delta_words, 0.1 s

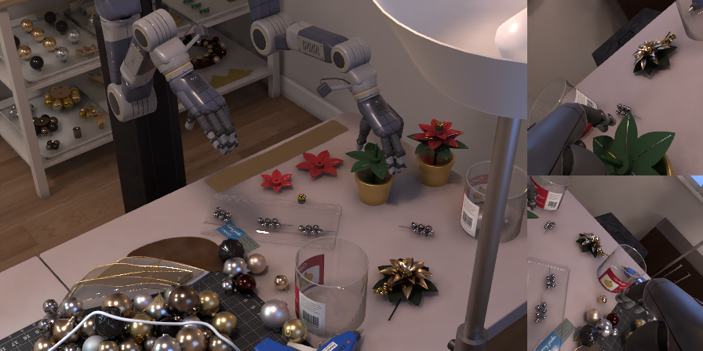R -137 963 1430, 0 100 0, 78 0 -63, 96, tips 15 -12 123, 21 106 124, 4 106 125, -13 107 122, -28 104 102. L 224 1116 1547, 1 100 -2, -59 2 81, 96, tips 15 12 123, 24 -105 124, 7 -106 126, -10 -40 65, -21 -39 59. Base. Camera 1234, -2 60 80, 100 3 0

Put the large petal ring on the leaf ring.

R right 0 tipaway 0 L up 12t500500500i500500500m500500500r500500500l500500499
